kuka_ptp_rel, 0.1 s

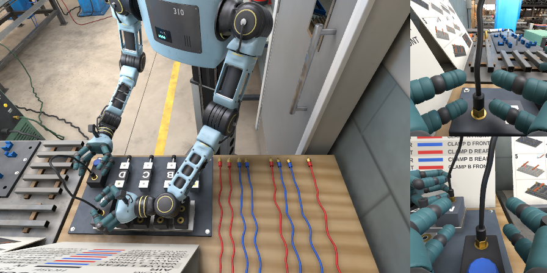R joints -6 17 -22 91 -27 13 130, 537 -93 944, 86 50 0, 50 -86 -1, 61, tips 19 -38 131, 19 39 131, -19 39 131, -19 -38 131. L joints 27 -2 0 48 96 -57 -17, 626 27 949, 53 -85 -3, -85 -53 -1, 22, tips 19 19 109, 19 -19 109, -19 -20 109, -19 19 109. Torso joints 805. Base. Camera 670 483 1591, -52 -38 -77, -53 84 -6

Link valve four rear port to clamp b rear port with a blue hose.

R: PTP_REL {A1 -0.54, A2 0.68, A3 -0.16, A4 1.55, A5 0.20, A6 -0.90, A7 0.22}
R: GRIP(60.5)
L: PTP_REL {A1 -2.91, A2 1.58, A3 -0.86, A4 5.57, A5 -2.14, A6 1.07, A7 4.00}
L: GRIP(22.8)
